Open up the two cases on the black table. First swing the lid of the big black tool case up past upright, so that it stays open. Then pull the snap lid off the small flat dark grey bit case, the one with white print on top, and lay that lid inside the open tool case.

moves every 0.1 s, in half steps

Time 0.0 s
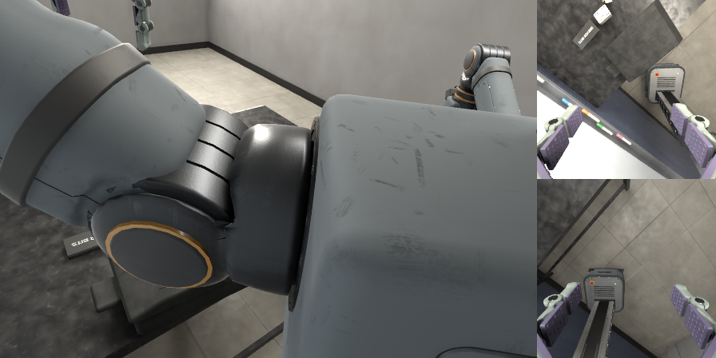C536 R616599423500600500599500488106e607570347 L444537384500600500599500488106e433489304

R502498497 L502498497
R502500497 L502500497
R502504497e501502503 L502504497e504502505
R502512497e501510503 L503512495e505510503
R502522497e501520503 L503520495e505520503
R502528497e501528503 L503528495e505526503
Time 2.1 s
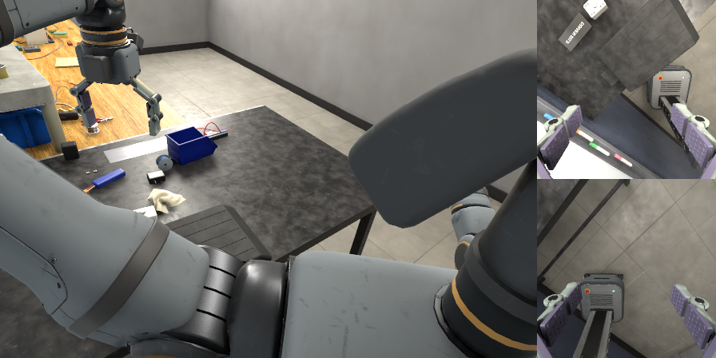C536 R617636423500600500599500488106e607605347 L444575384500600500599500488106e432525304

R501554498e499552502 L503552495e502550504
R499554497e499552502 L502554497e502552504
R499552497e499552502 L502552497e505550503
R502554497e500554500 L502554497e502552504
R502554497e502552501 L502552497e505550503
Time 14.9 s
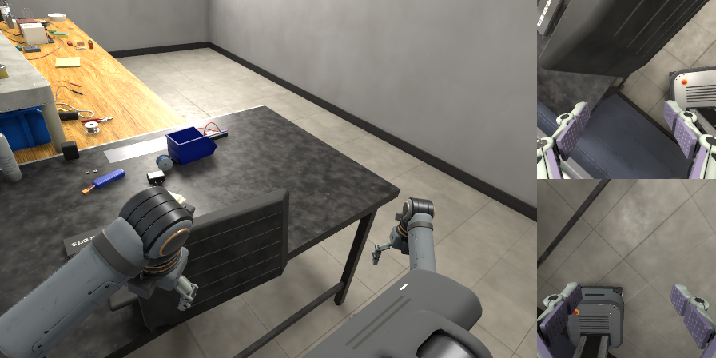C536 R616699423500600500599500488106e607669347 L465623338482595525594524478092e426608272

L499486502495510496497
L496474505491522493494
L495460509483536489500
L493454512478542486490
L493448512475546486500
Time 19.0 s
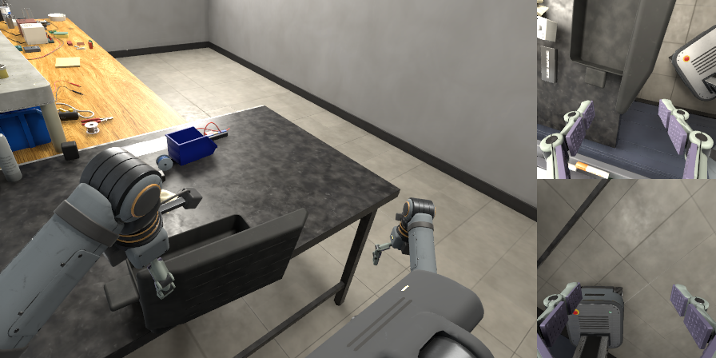C536 R617699423500600500599500488106e607669347 L462611341493596526573522436082e431601268

L457474558488452460500
L457486565486446459500
L457494568485444461500
L457502568484444462505
L456508567484444462503
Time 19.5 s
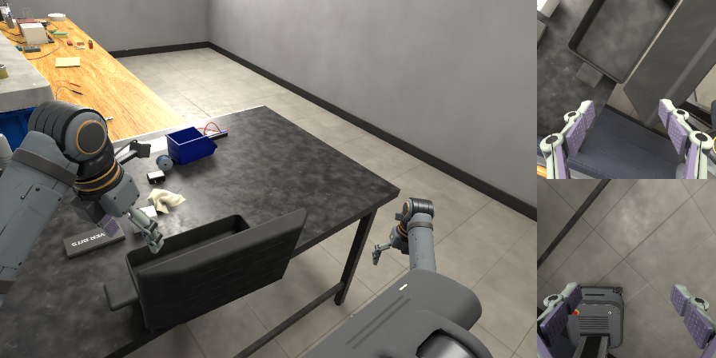C536 R616699423500600500599500488106e607670347 L452608354515597517594492467082e427601281

L455514564485442463500
L454518563485442463500
L452520559485442463500
L449522556484442462500
L445524554484444462500
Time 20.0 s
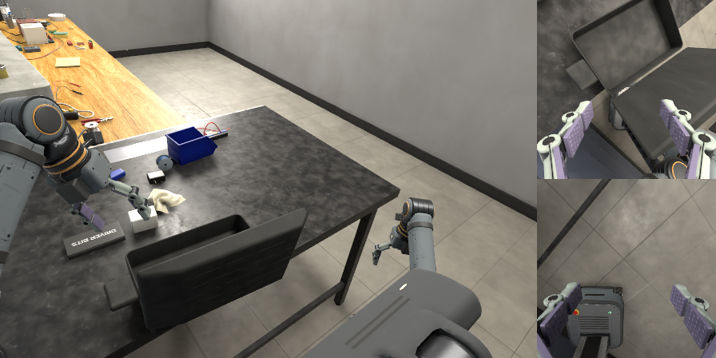C536 R616699423500600500599500488106e607670347 L442611368535592516592463509085e423606292

L445526551484444462504
L443526547484444462500
L442526541485446461500
L447522532487454465497
L458518525491462470500
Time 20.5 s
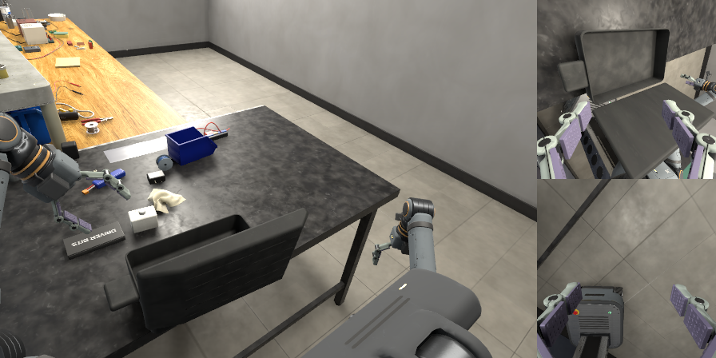C536 R616699423500600500599500488106e607670347 L429617378554581523567442547089e420615300

L475510513494476482500
L491504505
hold
hold
hold
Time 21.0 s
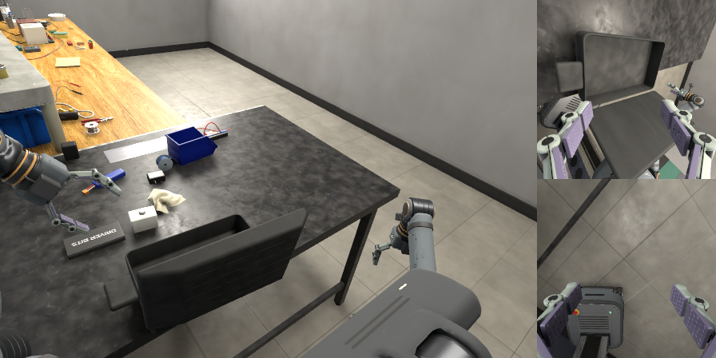C536 R617699423500600500599500488106e607670347 L426618380557578526557439555086e419618302

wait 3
L498500499501498498500
L485504509501488496500
L461516531501470486500
L430534557497448475500
L403560582492428461500e496576545
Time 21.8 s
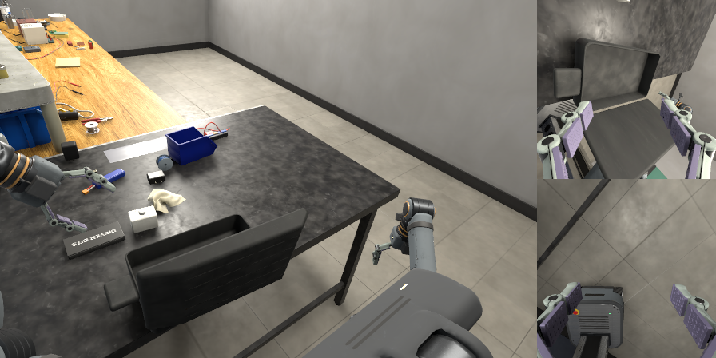C536 R617699423500600500599500488106e607670347 L420621385559573534544436562086e419622304

L387590602486412449500e502594565
L390620619477402439500
L407652630466402433500
L437670633459410432500
L472674628456420436500
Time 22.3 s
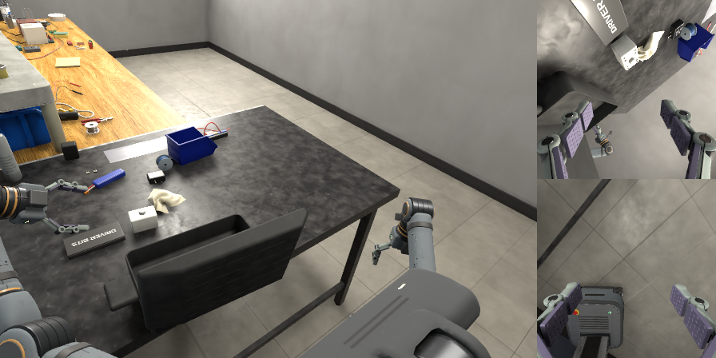C536 R616699423500600500599500488106e607670347 L399647409555557560468447579086e422641320

L504662612456434446500
L522636588462450458500
L525596560471466472500
L517552533484482485500
L510520513
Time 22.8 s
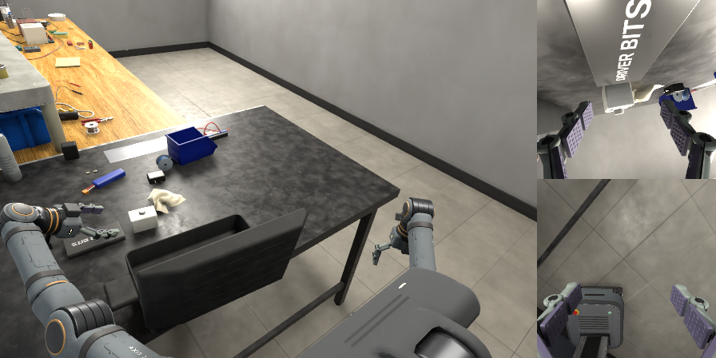C536 R617699423500600500599500488106e607670347 L401674427552557564431483571086e430650334

hold
hold
hold
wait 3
L504496495
hold
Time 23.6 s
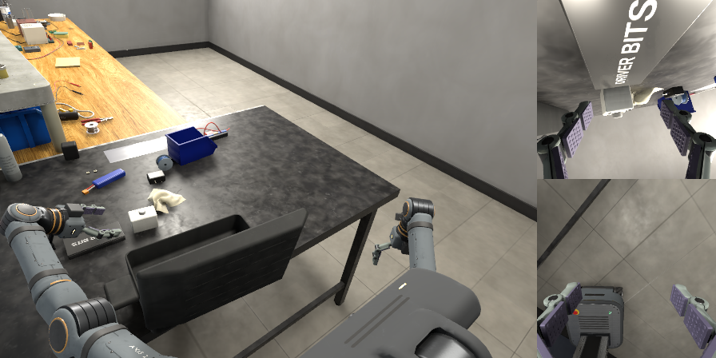C536 R616699423500600500599500488106e607670347 L401674428551557564431484570086e430650334

L504496495
hold
hold
L508500499498500503500
L513506503496500505500
L518514506495502506500
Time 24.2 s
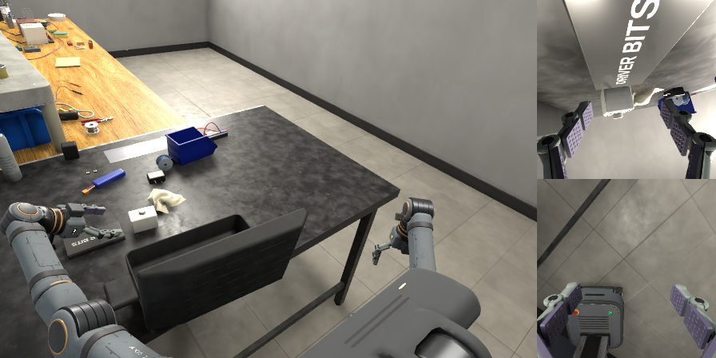C536 R616699423500600500599500488106e607670347 L402675428550559563431483570086e430651334

L517520508495502506500
L514528505498502506500
L509532502
L505530496
L504524495
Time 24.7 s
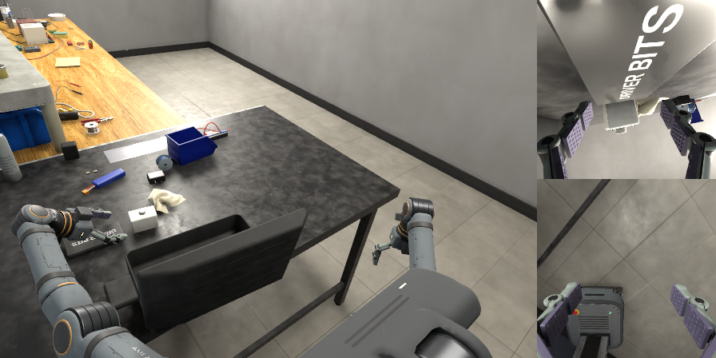C536 R616699423500600500599500488106e607670347 L404681429549561562432482571086e431653334

hold
L502504497
hold
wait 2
L502498497
L502500497
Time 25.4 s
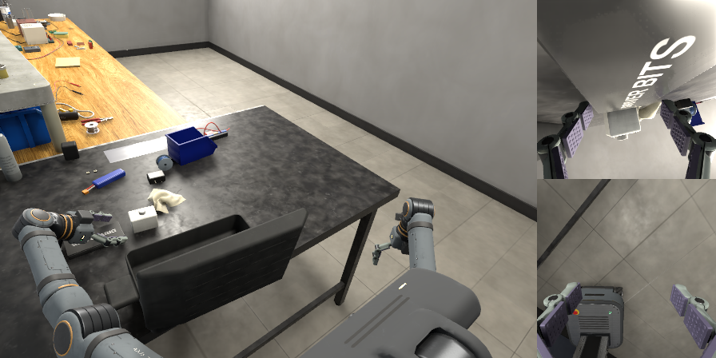C536 R617699423500600500599500488106e607670347 L404683429549561562432482571086e431654334

L502502497
L502504497
L502506497
L502498497
hold
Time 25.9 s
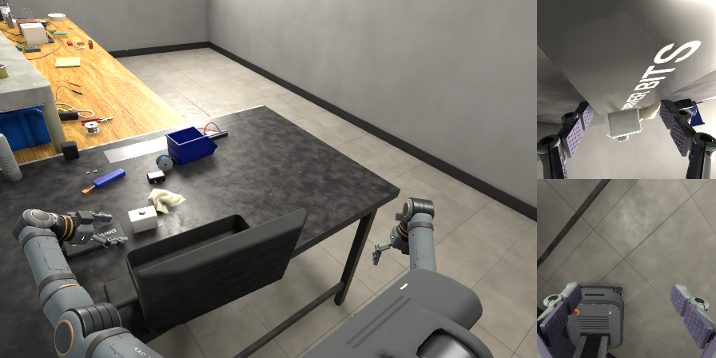C536 R617699423500600500599500488106e607670347 L404683429549561562432483571086e431653335

hold
hold
hold
hold
L504496498500502500500
L504494498
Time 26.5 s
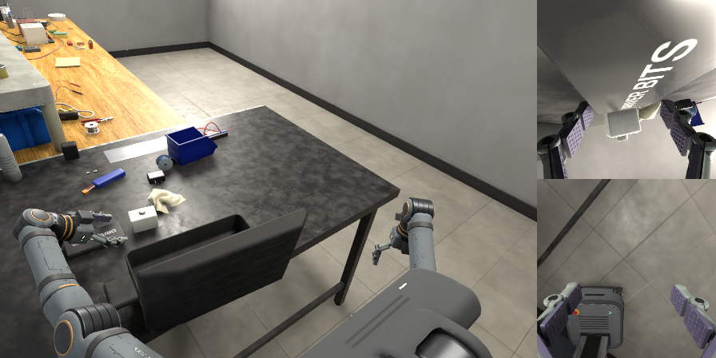C536 R616699423500600500599500488106e607670347 L404683429549561562432483571086e431653335

L504492498
hold
hold
hold
hold
L502498497499500502472
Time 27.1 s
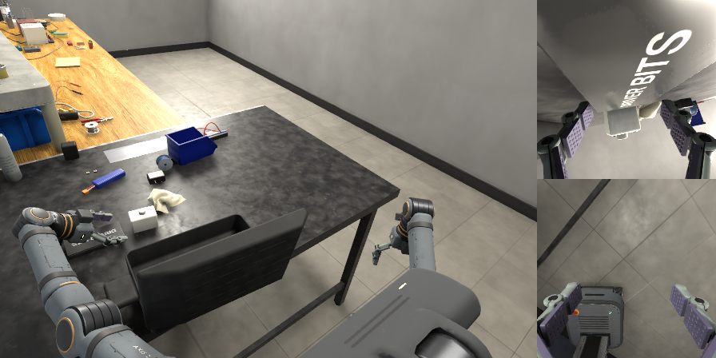C536 R616699423500600500599500488106e607670347 L404683430550561561433483572086e432653336

hold
hold
hold
hold
hold
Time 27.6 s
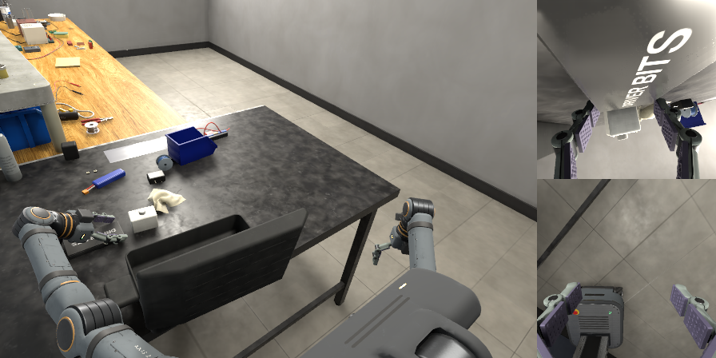C536 R617699423500600500599500488106e607670347 L404683430550562561433483572070e432652336

hold
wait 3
L502492497
L502488497
L504480495
L506476492
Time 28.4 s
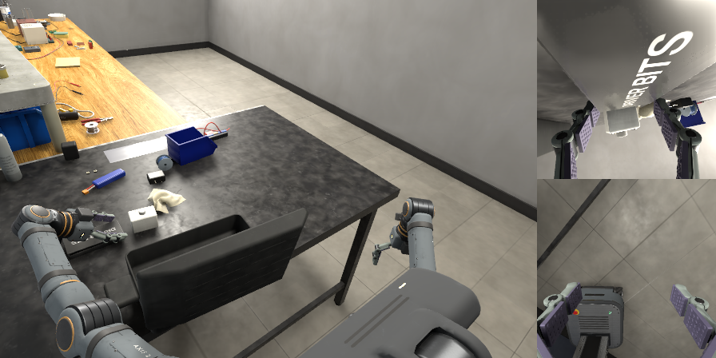C536 R616699423500600500599500488106e607670347 L404681430549562561433483572070e432652336

L510472487
L512470481
L513470480
L513472480
L512482484
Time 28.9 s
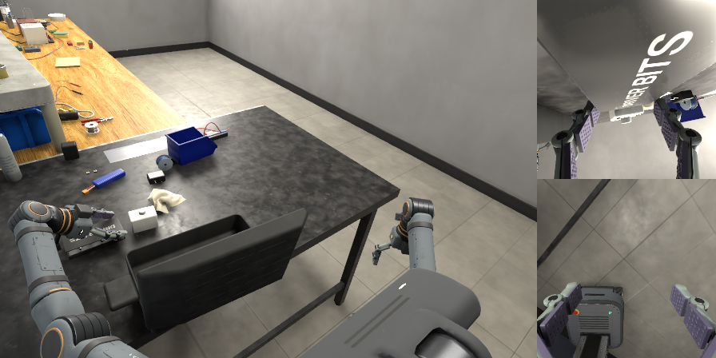C536 R616699423500600500599500488106e607670347 L406676427549562561433483572070e428653330

hold
L506496495
L502496497
hold
hold
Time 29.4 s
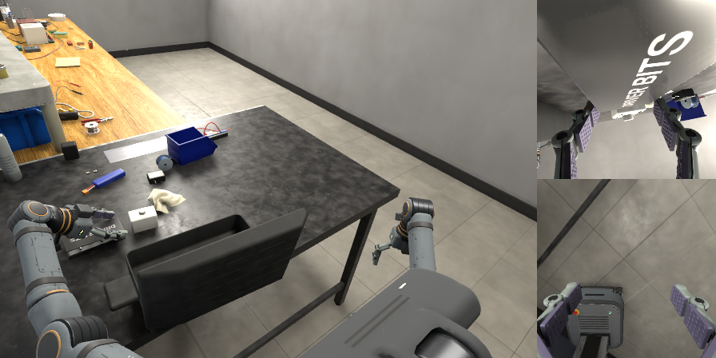C536 R617699423500600500599500488106e607670347 L406675426550562561433483572070e427653328

hold
L510490487500506503500
L519478479499512507500
L538460464499522512500
L557444453496532515500
L576436448496540515500
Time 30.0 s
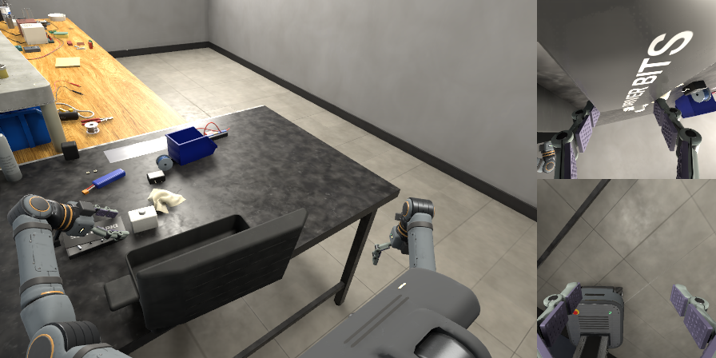C536 R616699423500600500599500488106e607670347 L411670422552565555442480579070e425652324

L589432448497542510500
L599436448497542508500
L603442446496542505500
L605452443495542504500
L606458438494544501500
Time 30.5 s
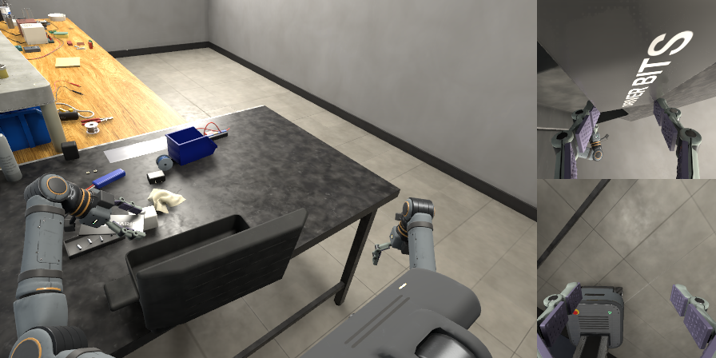C536 R616699423500600500599500488106e607670347 L431658412560571537469479593070e423648320

L608468437492544501500
L608474432492544501500
L608486429490542500500
L605496427488542499500
L602510427486540495500
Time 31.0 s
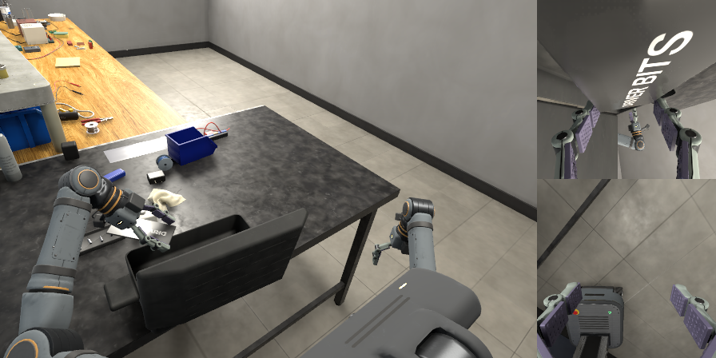C536 R617699423500600500599500488106e607670347 L453654399567573513498485599070e422647319

L598526432485538493500
L593548443483530489500
L583566455481524488500
L566582473483514486500
L548592487485504486500
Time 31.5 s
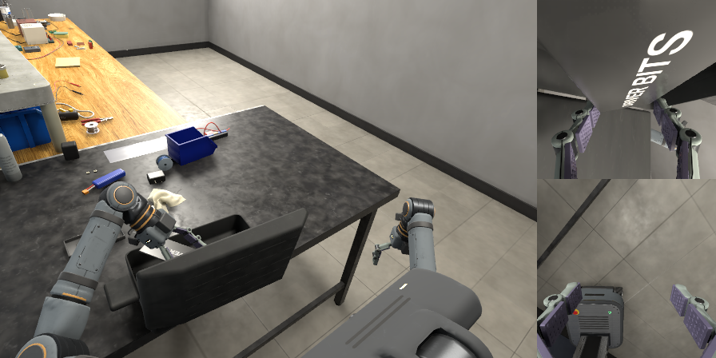C536 R617699423500600500599500488106e607670347 L471664388572569489519496598070e424654319

L528590496490498490500
L516580499
L507562498498498499500
L504546498
L501530496
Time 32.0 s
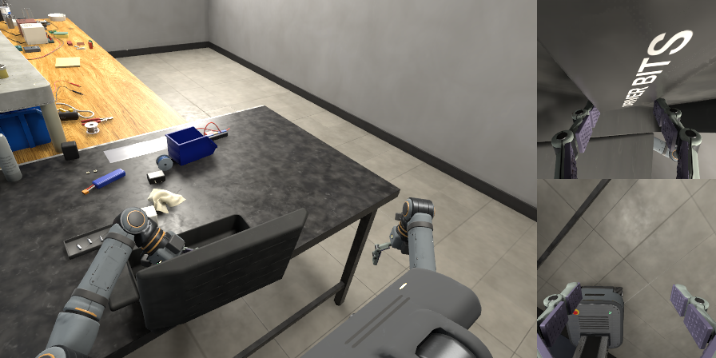C536 R616699423500600500599500488106e607670347 L475681388576564486518500598070e425661317

L500516497
L500508497
hold
hold
hold
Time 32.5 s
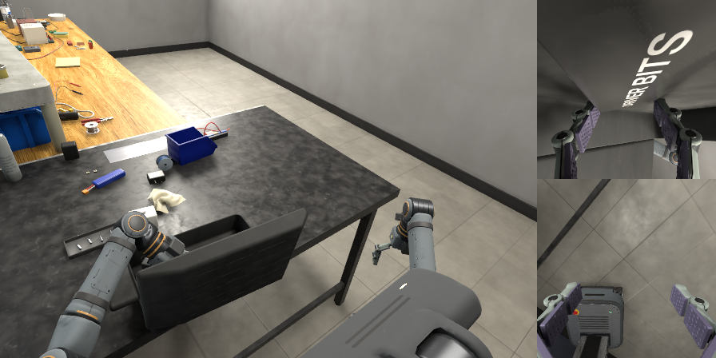C536 R616699423500600500599500488106e607670347 L475683389575564487518500598070e425662316

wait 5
L500498497500500500514
L500498497500500500506
hold
hold
L502498497500500500510
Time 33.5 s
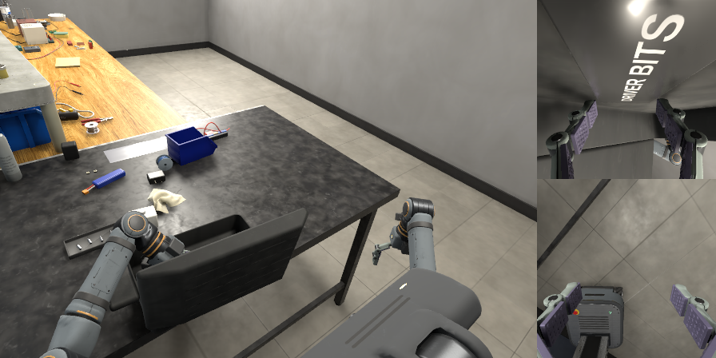C536 R616699423500600500599500488106e607670347 L475683389575564487518500598076e426662316

hold
hold
hold
hold
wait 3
L501492496
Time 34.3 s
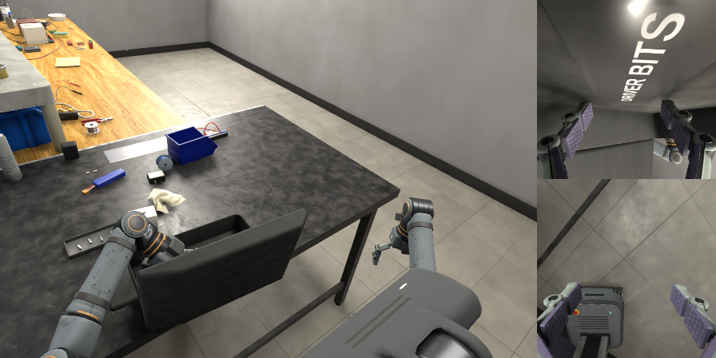C536 R616699423500600500599500488106e607670347 L475683389575564486518500598086e426662317

L501482496
L501464496
L501444496
L492428501502498501500
L477422507500494503500
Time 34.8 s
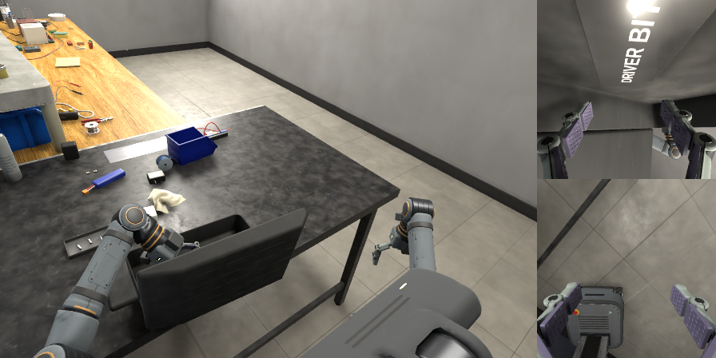C536 R616699423500600500599500488106e607670347 L475675389575564487517500598086e425659318

L454428517499486502500
L431440527499478502500
L412448535499470502500
L402450538500468503500
L399450535500464503500
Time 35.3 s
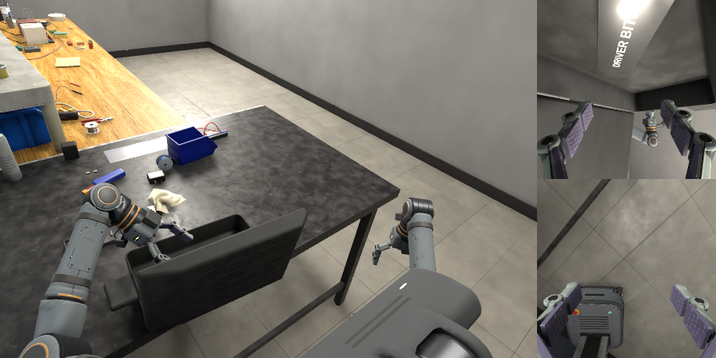C536 R616699423500600500599500488106e607670347 L460663395575566498502501600086e424653320

L399450533500464503500
L398450530502462501500
L397452529503460500500
L395454527503458500500
L393454523501456498500
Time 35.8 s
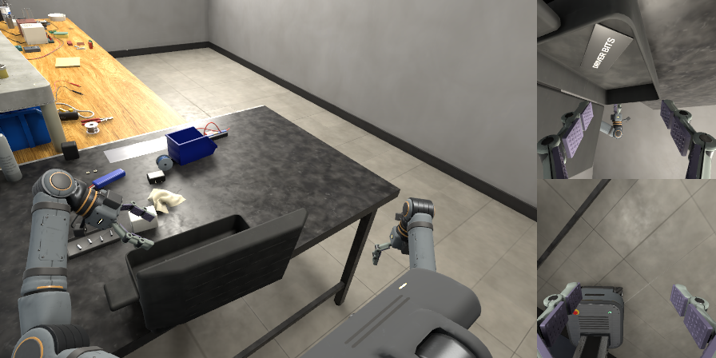C536 R616699423500600500599500488106e607670347 L438652402573566519474500597086e423648321

L392454522502456497500
L393456521502454497500
L401462519502456497500
L419468516502462497500
L443478511503474500500
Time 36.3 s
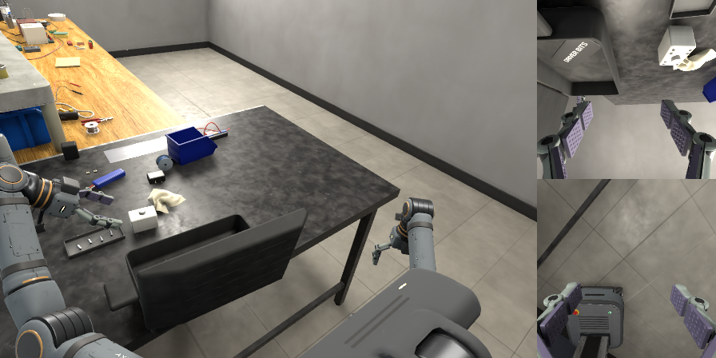C536 R616699423500600500599500488106e607670347 L416644407565563542446500584086e424644326

L471488505502486501500
hold
hold
L501498498
hold
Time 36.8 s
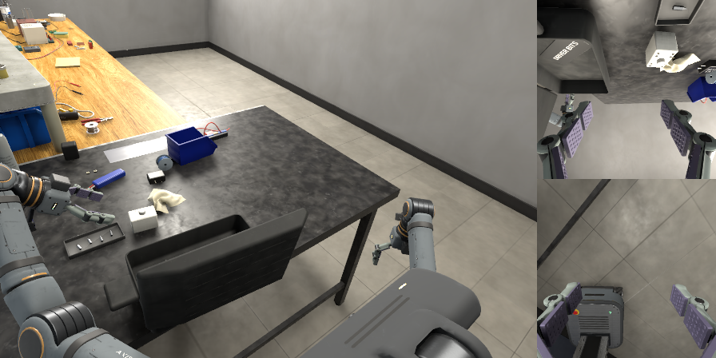C536 R616699423500600500599500488106e607670347 L412642408563563546441500581086e425643327

hold
hold
hold
hold
hold
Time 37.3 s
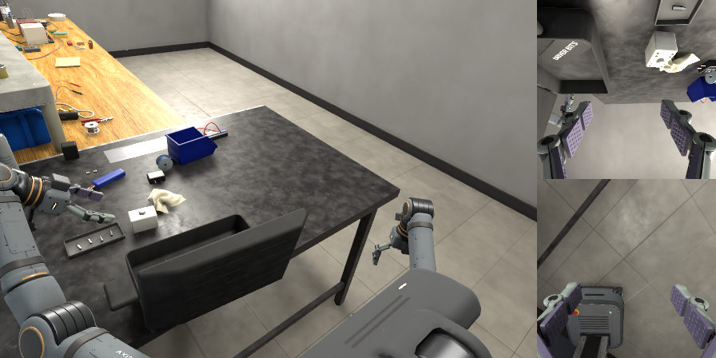C536 R616699423500600500599500488106e607670347 L412643408563563546441500581086e425642327

hold
hold
hold
hold
hold
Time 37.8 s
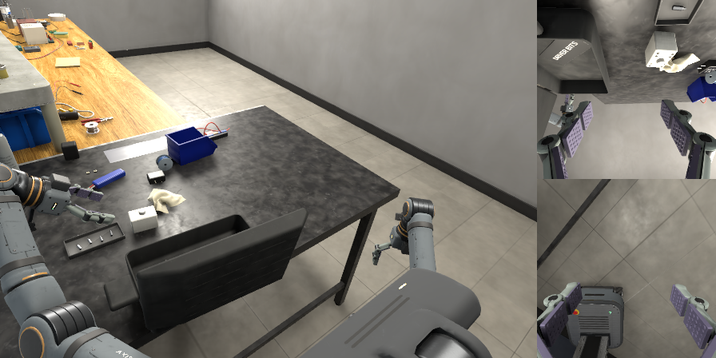C536 R616699423500600500599500488106e607670347 L412643408563563546441500581086e425643327

done
